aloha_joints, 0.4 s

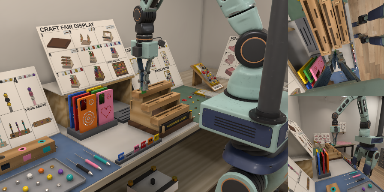R joints -22 26 -25 116 17 41 76, 460 11 201, 1 1 -100, -100 0 -1, 3. Torso joints 439. Base. Camera -320 854 575, 64 -69 -34, -73 -68 0
[-0.390, 0.454, -0.442, 2.025, 0.304, 0.718, 1.326, 0.02, 0.439, 0.000, 0.000, 0.000]

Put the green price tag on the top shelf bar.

[-0.280, 0.489, -0.463, 1.904, 0.292, 0.808, 1.230, 0.00, 0.439, 0.000, 0.000, 0.000]
